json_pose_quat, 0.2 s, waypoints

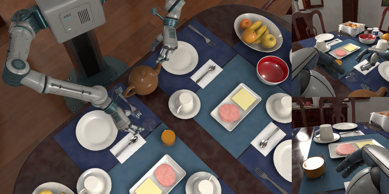R 643 32 80, 24 63 -74, 97 -23 11, 49, tips 15 16 122, 24 81 123, 6 79 123, -9 31 78, -19 32 70. L 453 226 232, 1 -61 -79, -99 13 -12, 54, tips 15 -13 122, 24 -83 123, 6 -82 122, -9 -31 78, -18 -32 70. Camera 1101 -125 1469, -37 16 -92, 47 88 -3
{"right": {"position": [0.643, 0.032, 0.080], "rotation": [0.180, -0.719, -0.593, -0.315], "gripper": 0.049, "thumb": [0.015, 0.016, 0.122], "index": [0.024, 0.081, 0.123], "middle": [0.006, 0.079, 0.123], "ring": [-0.009, 0.031, 0.078], "little": [-0.019, 0.032, 0.070]}, "left": {"position": [0.453, 0.226, 0.232], "rotation": [0.205, 0.610, -0.723, 0.252], "gripper": 0.054, "thumb": [0.015, -0.013, 0.122], "index": [0.024, -0.083, 0.123], "middle": [0.006, -0.082, 0.122], "ring": [-0.009, -0.031, 0.078], "little": [-0.018, -0.032, 0.070]}}

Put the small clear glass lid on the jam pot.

{"right": {"position": [0.644, 0.049, 0.063], "gripper": 0.041, "thumb": [0.015, 0.021, 0.122], "index": [0.024, 0.076, 0.123], "middle": [0.006, 0.074, 0.123], "ring": [-0.009, 0.031, 0.077], "little": [-0.018, 0.033, 0.071]}, "left": {"gripper": 0.055, "thumb": [0.015, -0.013, 0.121], "index": [0.024, -0.082, 0.123], "middle": [0.006, -0.083, 0.122]}}
